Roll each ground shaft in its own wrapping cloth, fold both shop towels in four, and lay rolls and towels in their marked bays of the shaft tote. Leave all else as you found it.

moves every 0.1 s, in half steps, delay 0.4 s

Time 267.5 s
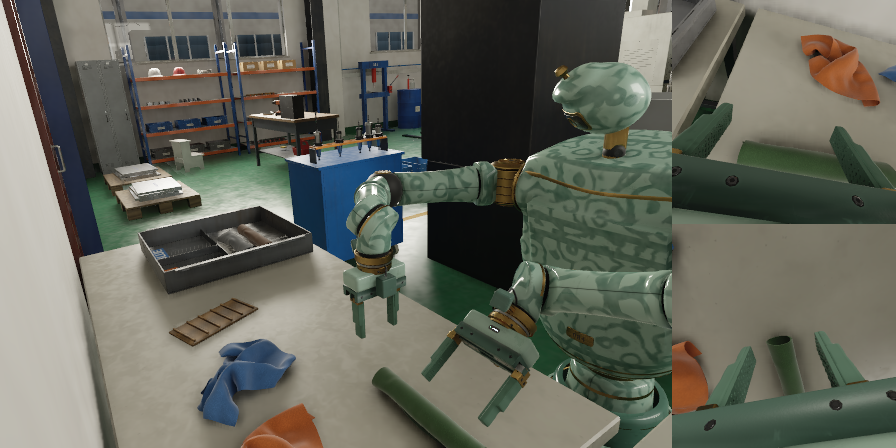C519 R512617433500600500585500553064e524567505 L537614382429556456448500585105e615562351

R511500479 L549468455505498490500
R514500471 L552464456505498490500
R522502457 L552460456506500489500
R527504442 L552456456507500491500
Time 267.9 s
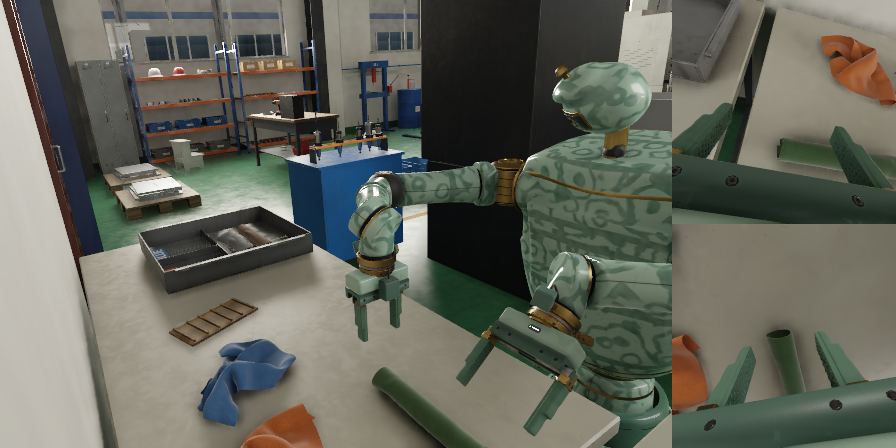C519 R513617430500600500584500554064e524567502 L548609372433561458447500585105e630557342

R535508431 L549456460507500491500
R538510425 L543462466506500489500
R539512429 L529474476505500490500
R535514435 L516486485503498492500
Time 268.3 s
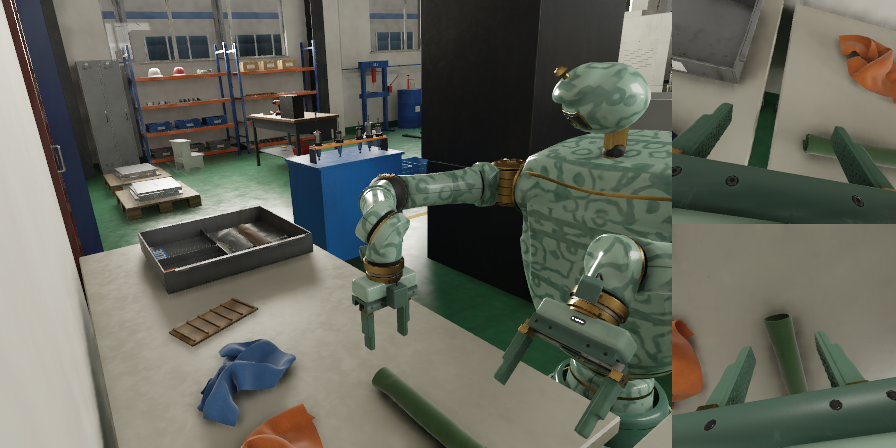C519 R517617422500600500584500553064e525567496 L559601362438568461447501585105e645553337

R529520446 L506496493
R522522457 L503498497
R518520469
R514514480
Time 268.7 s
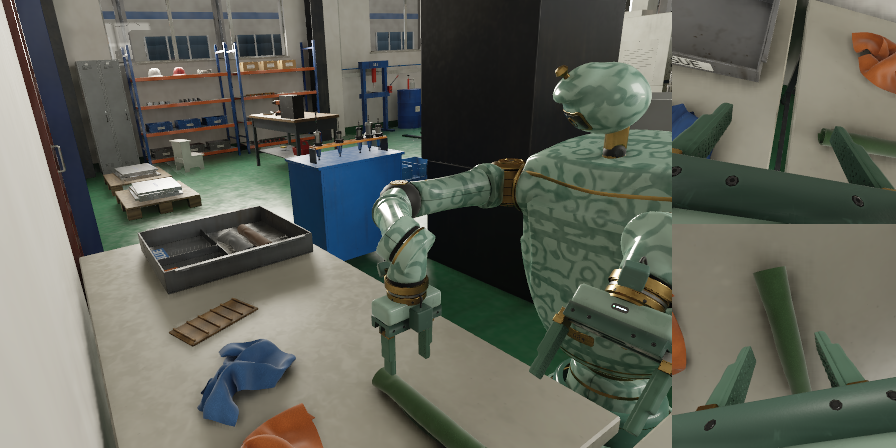C519 R524619407500600500584500554064e530568481 L567595356442573464448501585105e658550335

R507508491
R503502497
hold
hold
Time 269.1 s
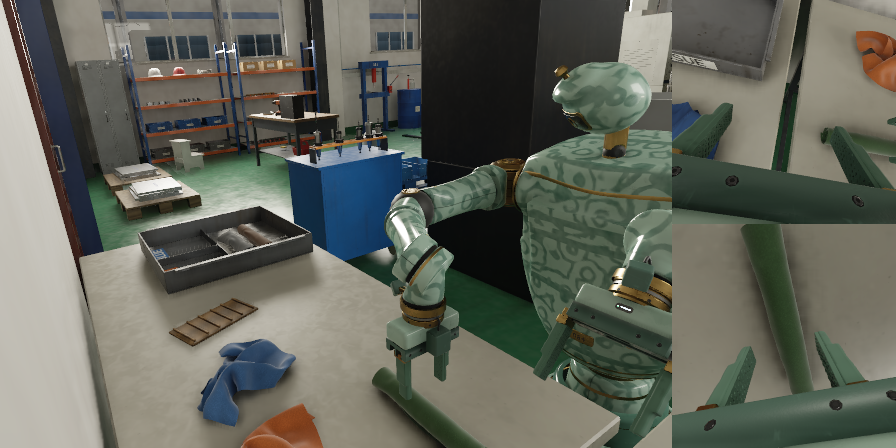C519 R528624399500600500584500554064e535570471 L567595355443574464447501585105e659550335

R500506500
R500516500
R503524501
R503530501
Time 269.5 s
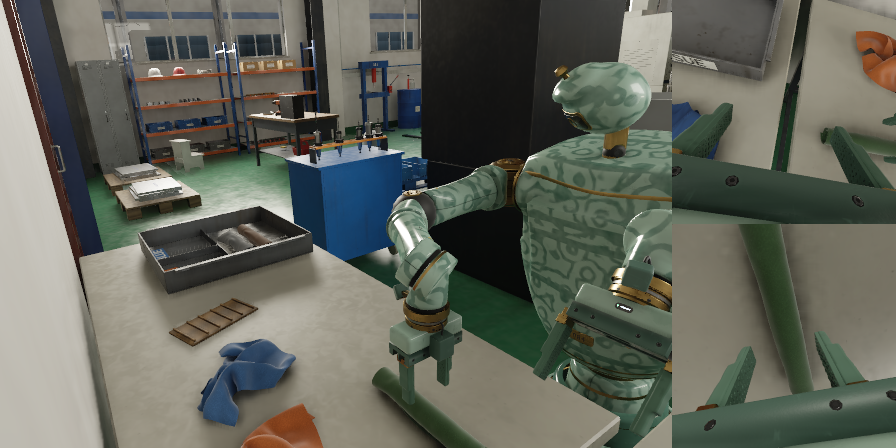C519 R529625398500600500584500553064e536571470 L567595355443574464447501585105e659550335

R503536501
R503540501
R503536501
R503530501
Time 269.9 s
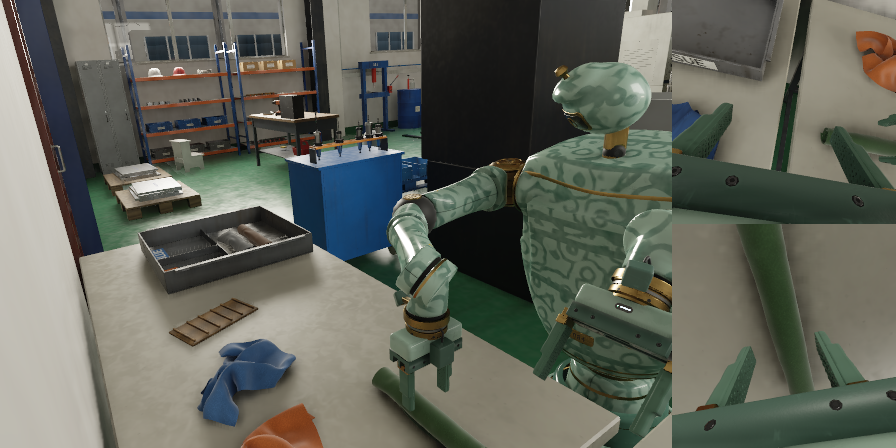C519 R529628398500600500584500554064e536573470 L567595355443574464447501585105e659550335

R502520499
R500514500
R500508500
hold
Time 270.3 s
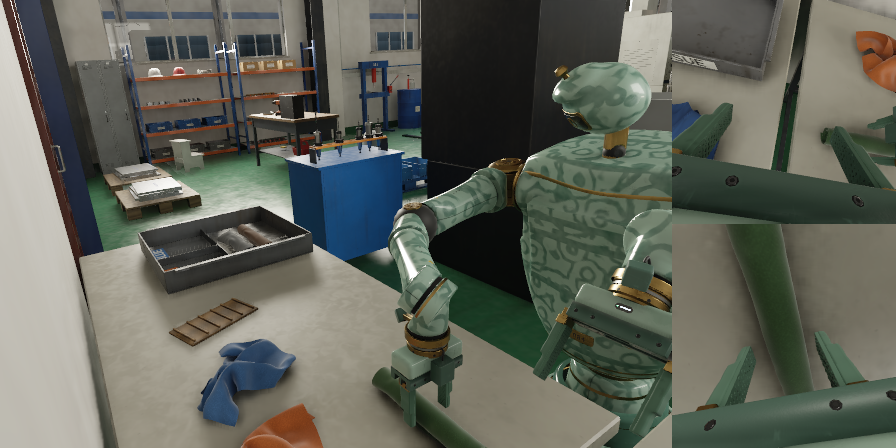C519 R529636398500600500584500553064e537578470 L567595355443574464447501585105e659550335

hold
R501498502
R501498502500500500482
hold
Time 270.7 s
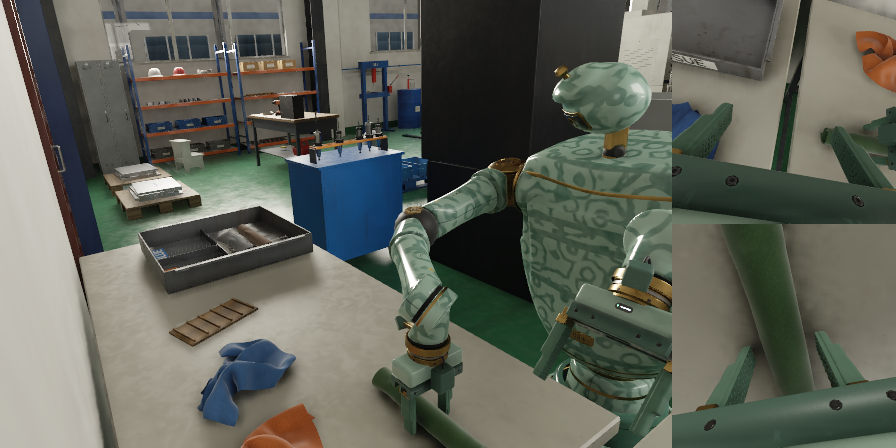C519 R529639398500600500584500554064e537580470 L567595355443574464447501585105e659550335

hold
hold
hold
hold
R500498500500500500460
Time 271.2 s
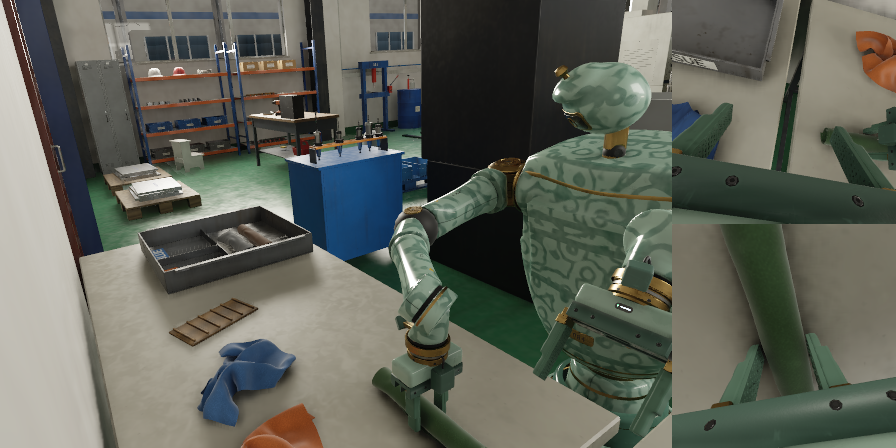C519 R529639398500600500584500554046e537580470 L567595355443574464447501585105e659550335

R500498500500500500460
R501498502500500500460
R501500502500500500490
R501500502500500500490
R500498500500500500490
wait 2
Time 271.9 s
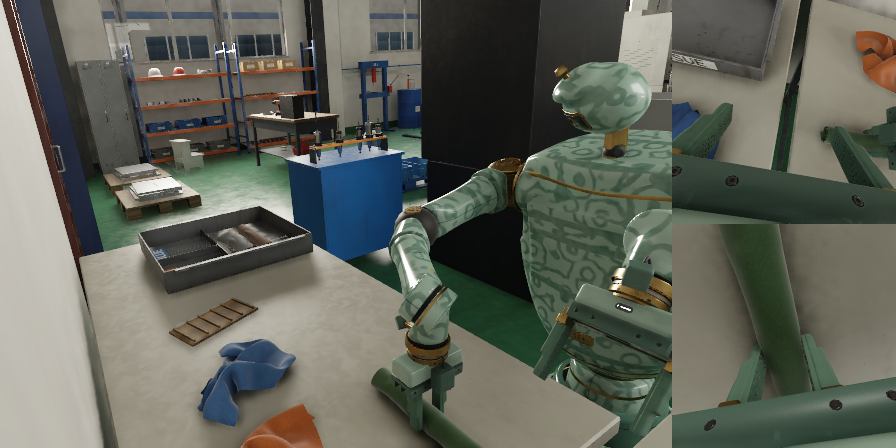C519 R529639398500600500584500554038e537580470 L567595355443574464447501585105e659550335

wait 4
R501482502
R499464503
R498444505
R496428512
R493416526
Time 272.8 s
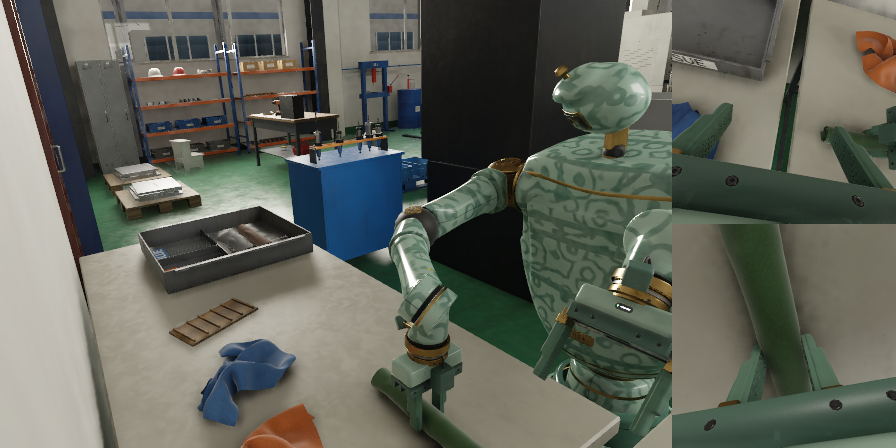C519 R529639398500600500584500554038e537580470 L567595355443574464447501585105e659550335

R488412541
R483422556
R481436563500500500500
R478456566
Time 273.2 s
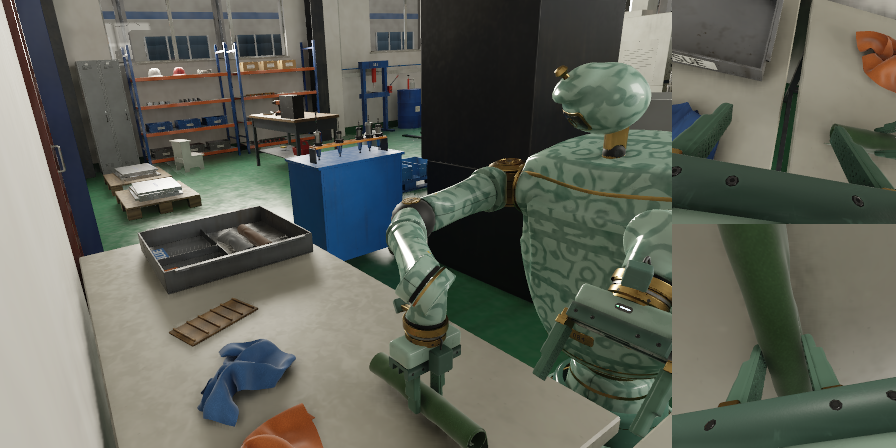C519 R529629399500600500584500554038e536574471 L567595355443574464447501585105e659550335

R478474566
R479486568
R480488572
R479488574
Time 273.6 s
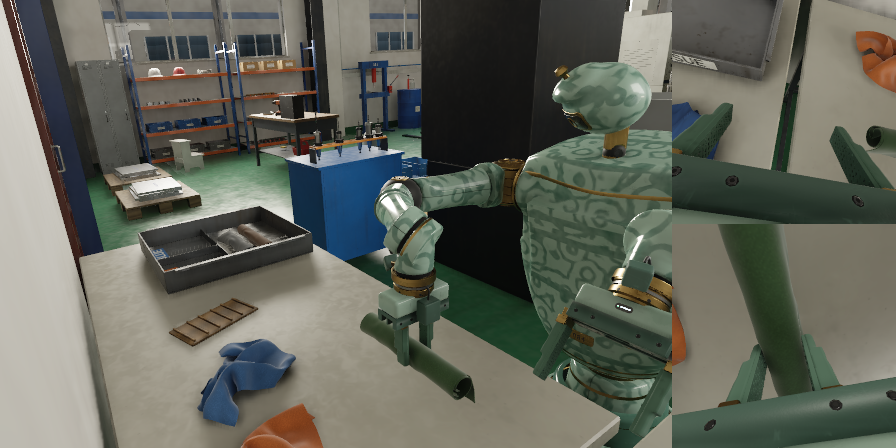C519 R525614409500600499584500554038e530565482 L567595355443574464447501585105e659550335

R477488580
R476490582
R477490584
R476490588
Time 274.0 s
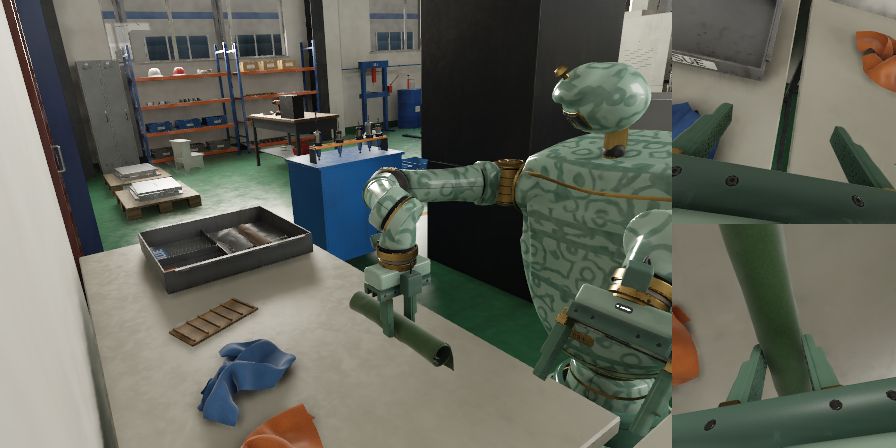C519 R521610424500600499584500554038e525563496 L567595355443574464447501585105e659550335

R477492590
R477492590
R475492591
R475492591
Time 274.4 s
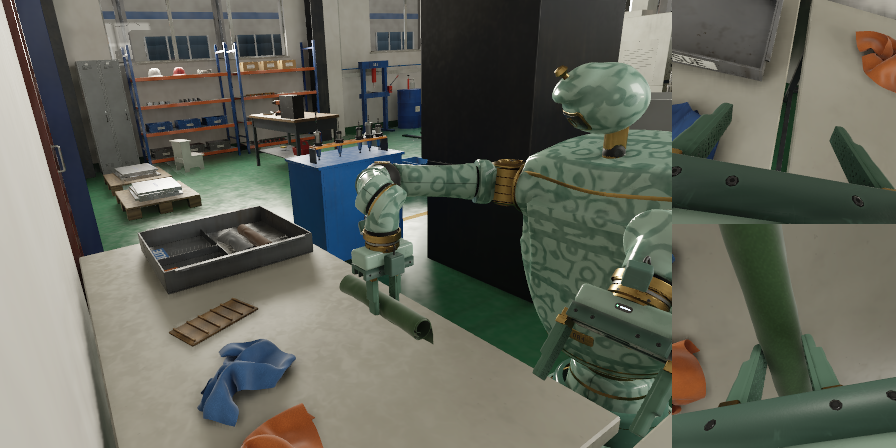C519 R516609440500600499584500554038e523562512 L567595355443574464447501585105e659550335

R476494593
R478494594
R480492593
R481492591
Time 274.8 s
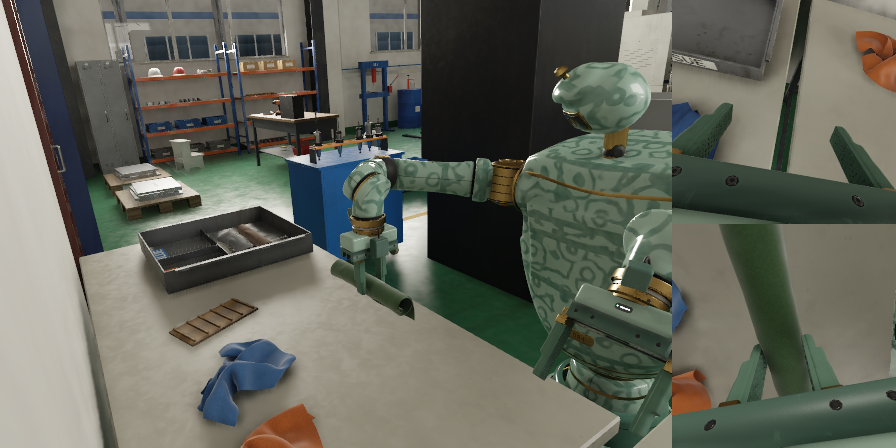C519 R510608459500600499584500554038e525562530 L567595355443574464447501585105e659550335

R481496589
R482496588
R482496588
R486496587
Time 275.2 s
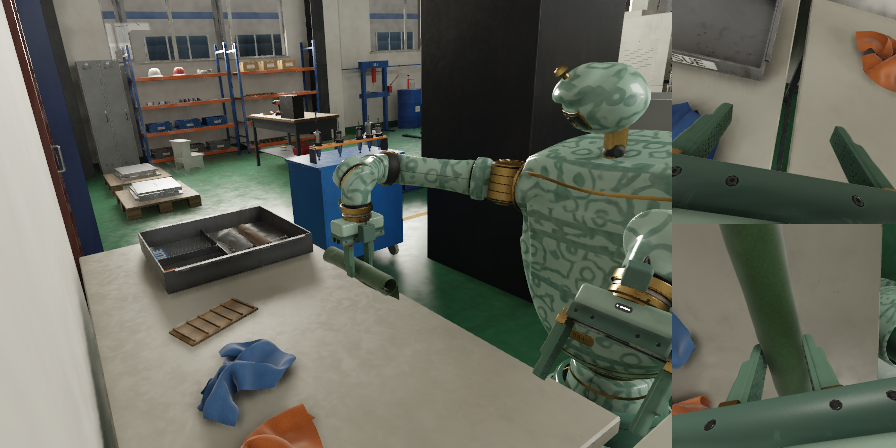C519 R506607479500600499584500554038e531562547 L567595355443574464447501585105e659550335

R487496584
R489496583
R490496585500498500500
R493498586
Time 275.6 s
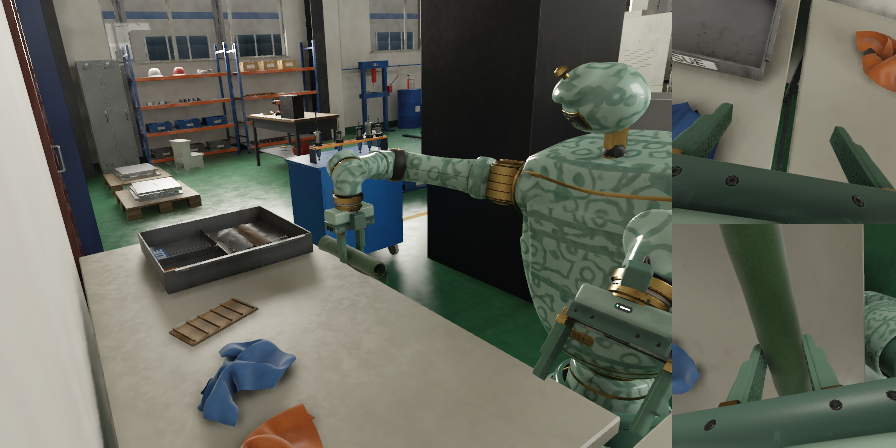C519 R502607498500600499584500554038e538563560 L567595355443574464447501585105e659550335

R493498586
R494496586
R495496588
R498498589503498501500
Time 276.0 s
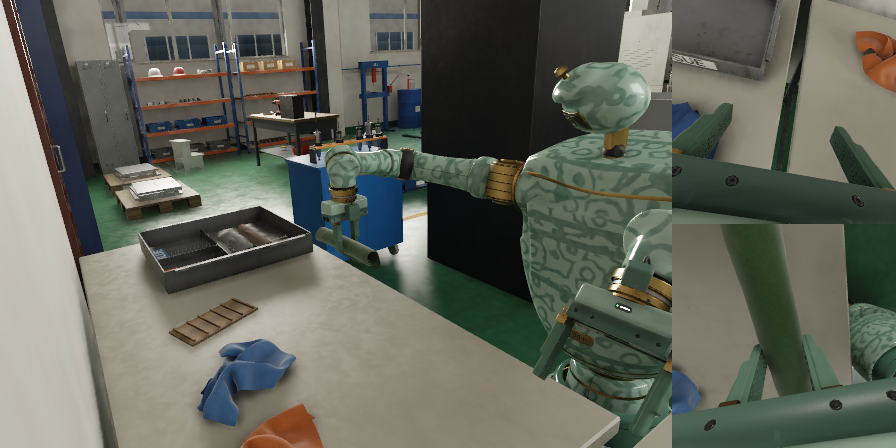C519 R499607515500600499584500554038e546565569 L567595355443574464447501585105e659550335

R497498587
R500498588
R501496587
R504496588
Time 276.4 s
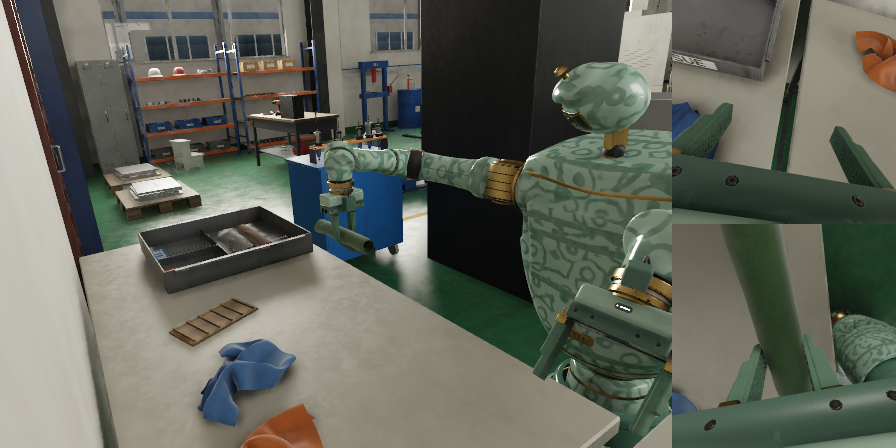C519 R498607534501600499584500554038e555568577 L567595355443574464447501585105e659550335

R504496588
R506498588500498500500e527508515
R505496586e521508511
R506496577
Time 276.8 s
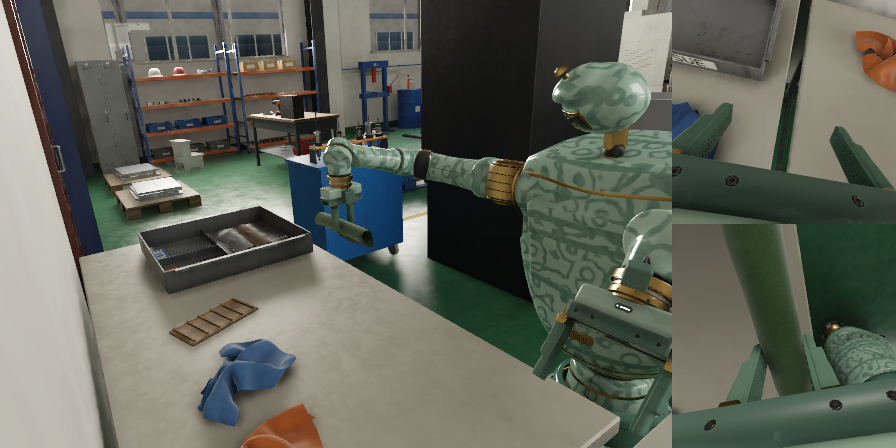C519 R498607552500600499583500555038e562569581 L567595355443574464447501585105e659550335

R504498567
R504498550
R503496535
R503496518
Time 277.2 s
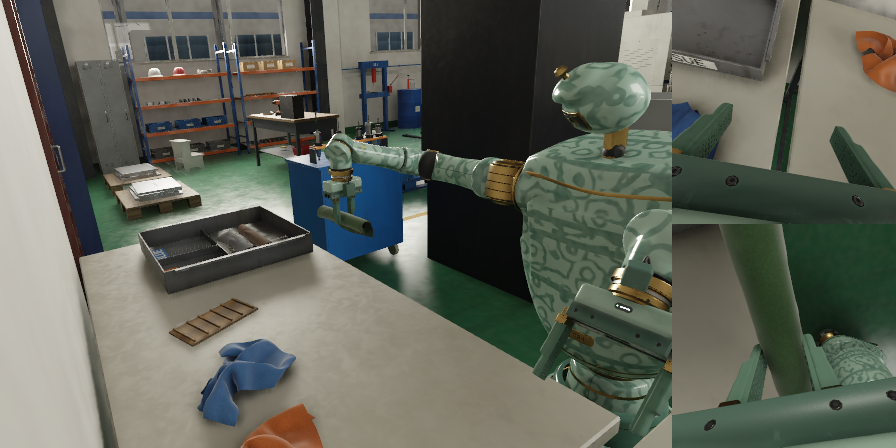C519 R499607571500600499583500556038e568571584 L567595355443574464447501585105e659550335

hold
R500496500
hold
hold
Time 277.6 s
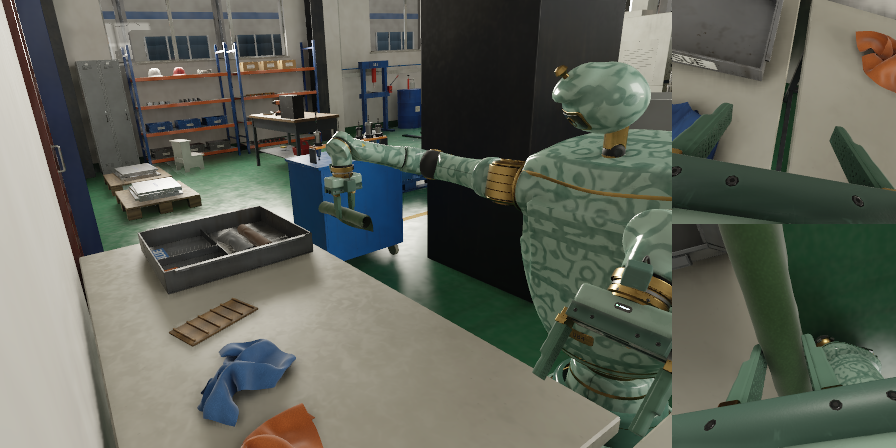C519 R499607582501600499583500556038e570570585 L567595355443574464447501585105e659550335

hold
B501499500
B502497500
B502495500
B502494500
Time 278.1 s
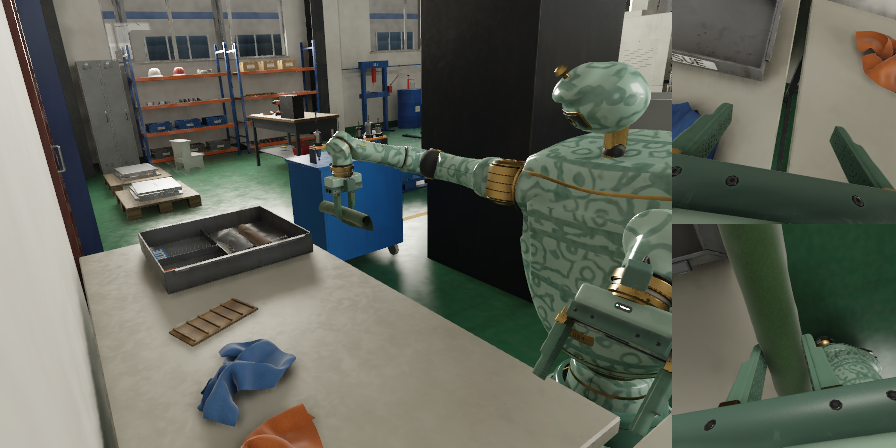C519 R499607583500600499583500556038e570570585 L567595355443574464447501585105e659550335

B503494500
B504493500
B505492500
B505491500
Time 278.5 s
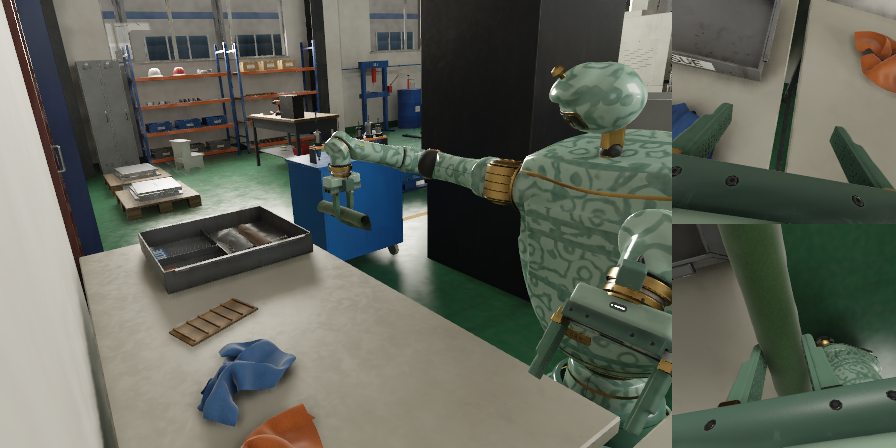C519 R498607584500600499583500556038e568570586 L566595356443574464447501585105e658550336

B505490500
B505490500
B505490500
B504491500
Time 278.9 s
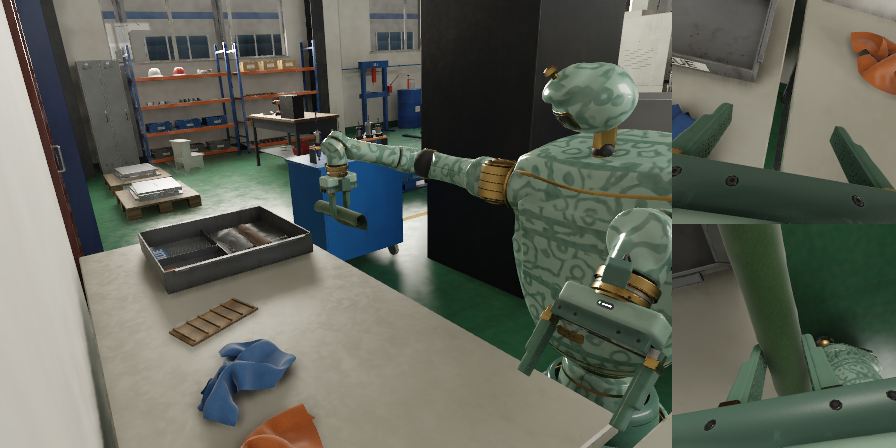C519 R495607585500600499583500556038e566570588 L563595358443574464447501585105e655550338

B504492500
B504492500
B504493500
B503494500
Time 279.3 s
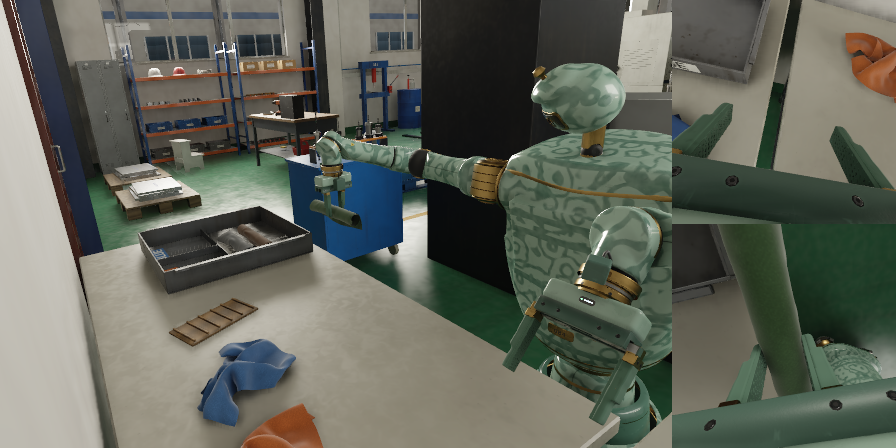C519 R491607588500600499583500556038e562570590 L559595360443574464447501585105e651550340

B502496500
B501497500
hold
hold
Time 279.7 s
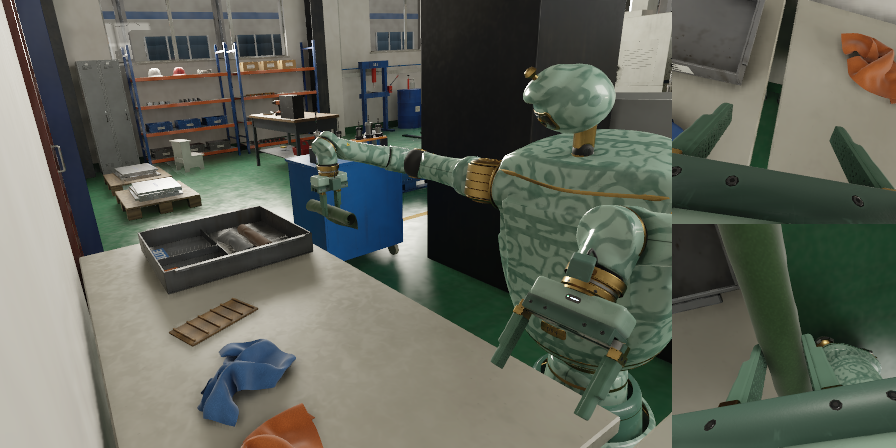C519 R488607590500600499583500556038e559570592 L556595362443574464447501585105e648550342

B501499500
B502497500
B502495500
B503494500
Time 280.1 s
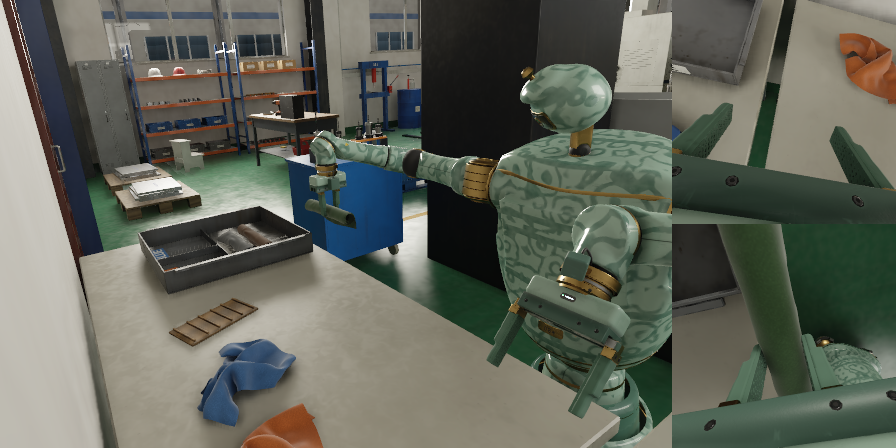C519 R487607590500600499583500556038e557570593 L555595363443574464447501585105e647550343

B504494501
R502496499 B504493501
B504492500
B504491500
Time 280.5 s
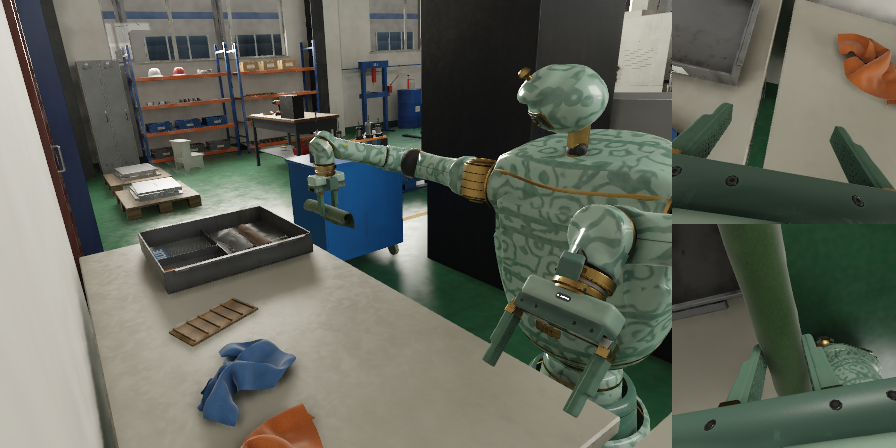C519 R486607591500600499583500556038e556570593 L553595364443574464447501585105e646550343

B505490500
B505490500
B505491500
B504491500
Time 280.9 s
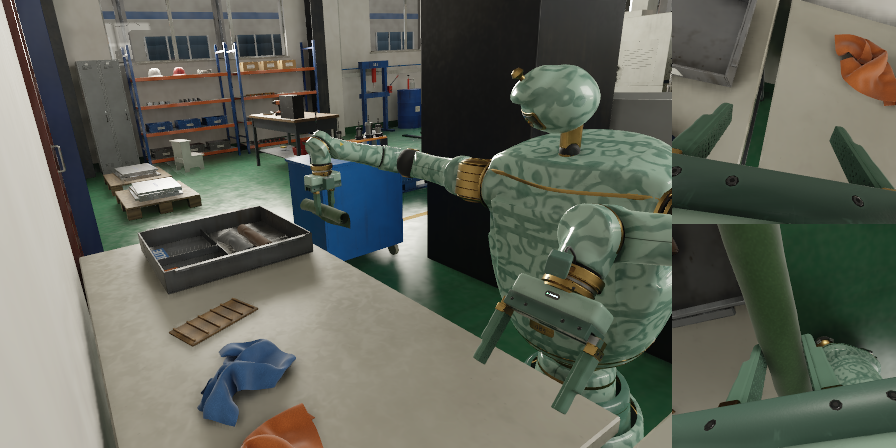C519 R483607593500600499583500556038e553570595 L550595365443574464447501585105e643550345

B504491500
B504492500
B504493500
B503494500
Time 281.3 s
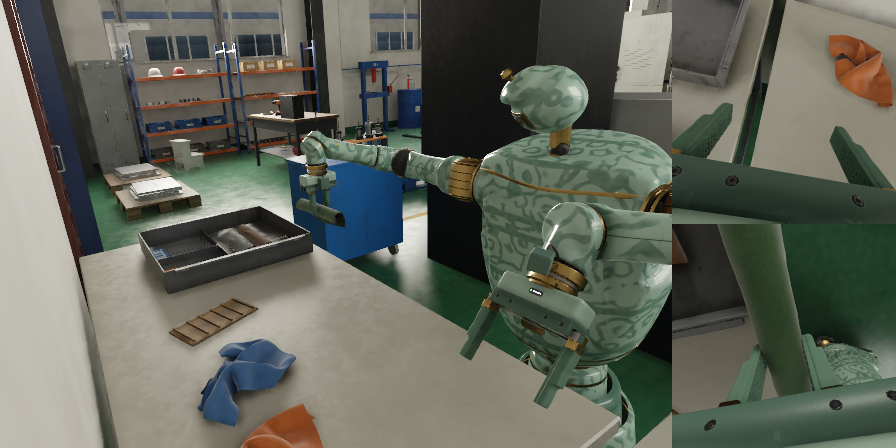C519 R479607595500600499583500556038e549570597 L547595367443574464447501585105e639550347

B502496500
B502497500
hold
hold
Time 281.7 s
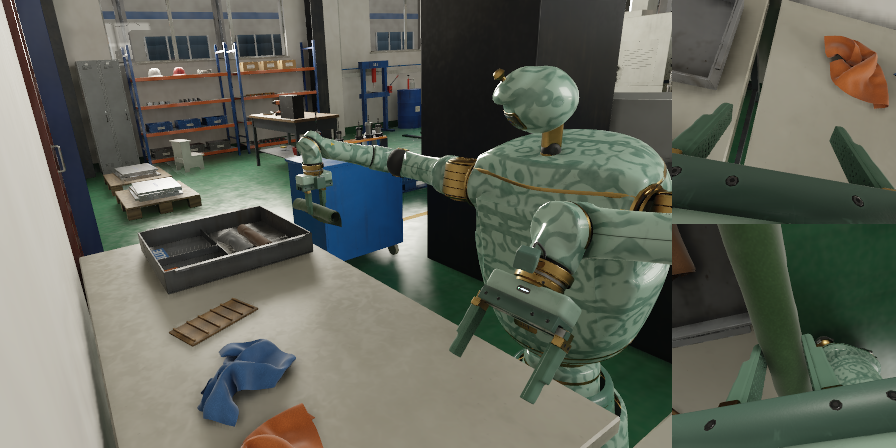C519 R475607597500600499583500556038e546570599 L544595369443574464447501585105e636550349

B500499500
B501497500
B502496500
B503495500
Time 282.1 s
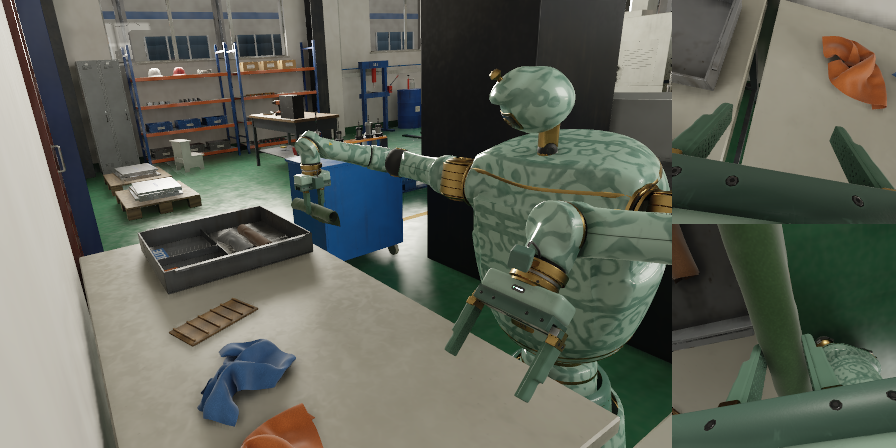C519 R474607597500600499583500556038e545570600 L542595370443574464447501585105e635550350

B504493500
B504492500
B504492500
B504491500
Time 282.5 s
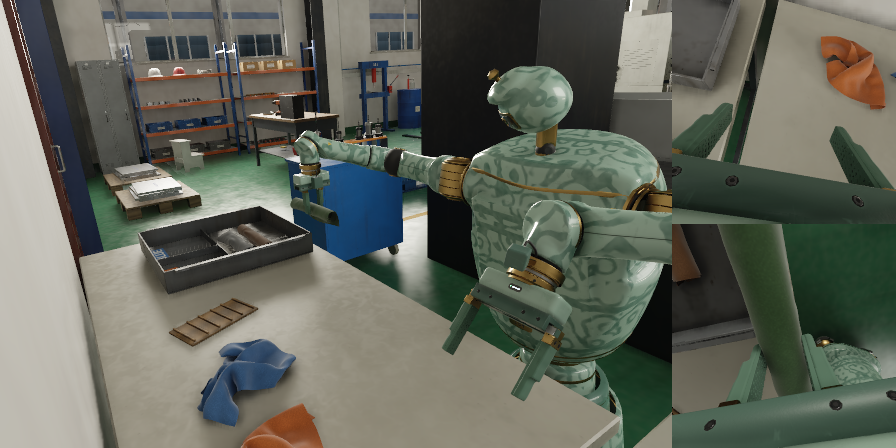C519 R473607598500600499583500556038e544570601 L541595371443574464447501585105e634550351

B505490500
B505491500
B505491500
B505491500
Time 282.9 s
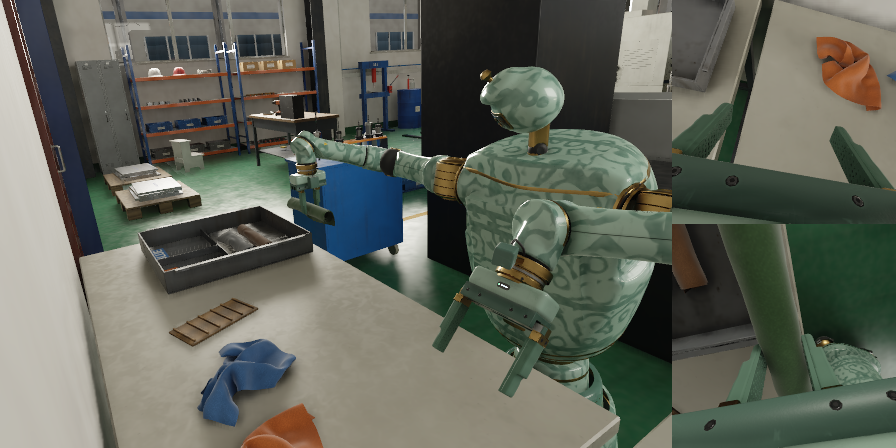C519 R470607600500600499583500556038e541570602 L538595373443574464447501585105e631550353

B504491500
B504492500
B504493500
B503494500
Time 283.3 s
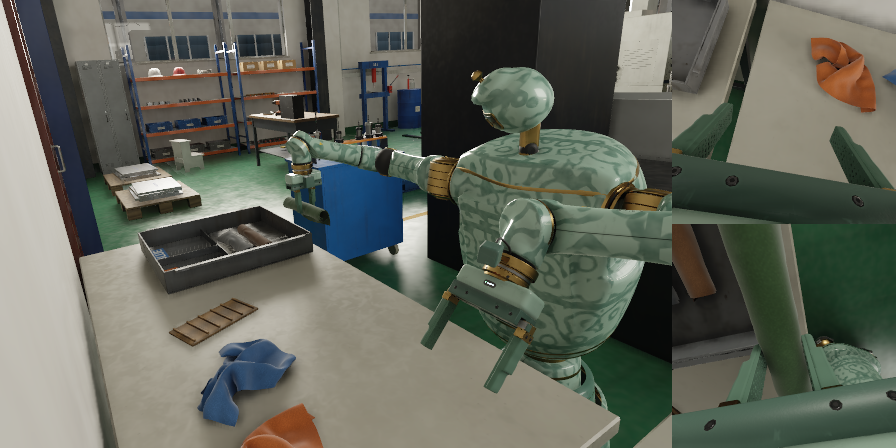C519 R466607602500600499583500556038e537570605 L534595375443574464447501585105e627550355

B502496500
B501497500
hold
hold
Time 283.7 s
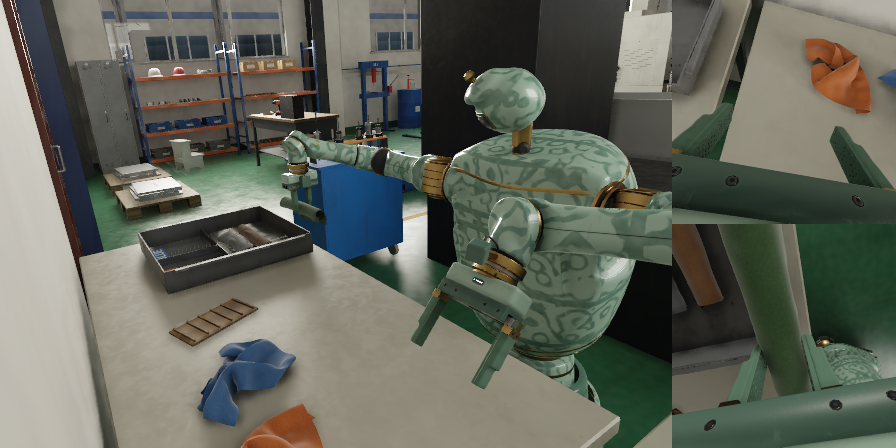C519 R463607604500600499583500556038e534570606 L531595377443574464447501585105e624550357

B501499500
B502497500
B503495500
B503494500
